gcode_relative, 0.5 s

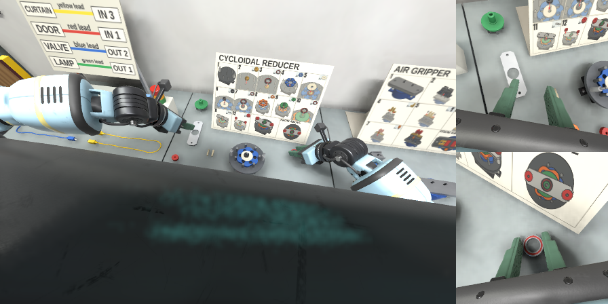R 483 -201 866, 46 43 -78, 68 -73 0, 31. L 443 223 997, 53 -30 -80, -49 -87 0, 40. Base. Camera 78 12 1429, 53 9 -84, 17 -99 0

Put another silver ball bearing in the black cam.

T1 G91 G1 X-1.4 Y2.2 Z33.2 A0.0 B0.0 C0.0 S0.2
